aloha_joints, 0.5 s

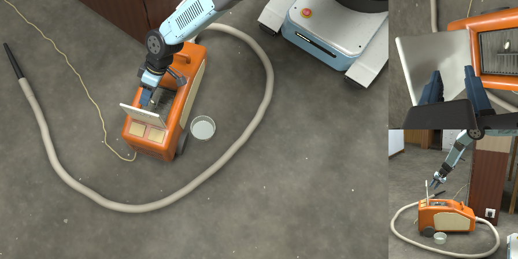R joints 10 93 -27 59 108 27 -29, 980 -312 415, 53 -3 -85, -81 -32 -50, 32. Camera 1214 99 1502, -21 -20 -96, -60 80 -3
[0.166, 1.623, -0.480, 1.034, 1.882, 0.467, -0.514, 0.34]

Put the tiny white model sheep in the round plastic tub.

[0.085, 1.829, -0.716, 0.844, 1.476, 0.402, -0.035, 0.34]
